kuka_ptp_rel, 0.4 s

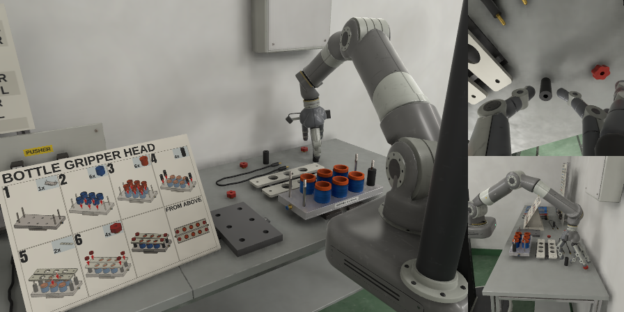R joints 28 50 6 68 -35 76 -1, 661 -316 49, -8 -11 -99, 79 -62 0, 42, tips 0 -33 176, 30 124 157, 0 32 178, -30 122 159. Torso joints 749. Base. Camera -268 625 524, 80 -48 -36, -53 -85 -4

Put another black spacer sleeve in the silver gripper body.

GRIP(31.6)
SET_thumb({thumb_x 0.0, thumb_y 3.8, thumb_z 0.1})
SET_middle({middle_x 0.0, middle_y -5.0, middle_z 0.0})
